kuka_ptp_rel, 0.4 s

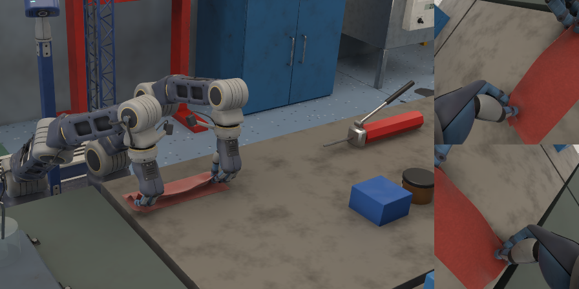R joints 7 47 69 32 -54 107 25, 747 -21 925, -45 0 -89, 89 0 -45, 0, tips 16 34 106, 17 44 106, 6 40 107, -11 38 102. L joints 11 35 10 39 -1 96 -5, 742 173 926, -46 -5 -89, -89 5 45, 0, tips 14 -33 105, 18 -43 106, 4 -40 106, -10 -38 102. Torso joints 206. Camera 1867 -621 1720, -73 51 -45, 55 83 5

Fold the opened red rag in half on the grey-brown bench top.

R: PTP_REL {A1 1.81, A2 -0.86, A3 0.72, A4 2.99, A5 0.39, A6 -2.50, A7 0.59}
R: GRIP(0.4)
R: SET_thumb({thumb_x -1.1, thumb_y -3.9, thumb_z 1.5})
R: SET_index({index_x -0.2, index_y 2.1, index_z 1.0})
R: SET_middle({middle_x -0.8, middle_y 1.9, middle_z 0.5})
R: SET_ring({ring_x 0.0, ring_y 2.1, ring_z 0.0})
L: PTP_REL {A1 0.22, A2 -1.92, A3 -0.05, A4 3.52, A5 -0.16, A6 -3.56, A7 -0.22}
L: SET_thumb({thumb_x 0.0, thumb_y 3.2, thumb_z 2.0})
L: SET_index({index_x 0.0, index_y -2.3, index_z 2.1})
L: SET_middle({middle_x 0.0, middle_y -1.9, middle_z 0.8})
L: SET_ring({ring_x 0.0, ring_y -2.1, ring_z 0.0})
